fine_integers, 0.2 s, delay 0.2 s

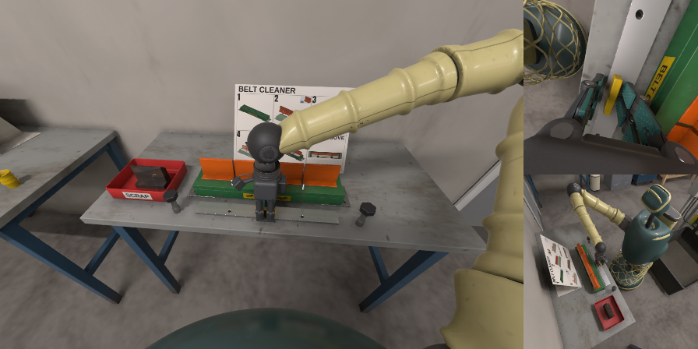R 484 -56 830, 0 0 -100, 98 -19 0, 33. Camera 134 -9 1286, 74 -7 -67, -10 -99 0
48421,-5582,83030,24208,20016,30,3268

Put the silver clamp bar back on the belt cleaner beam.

48618,-5562,82930,24209,20016,30,0
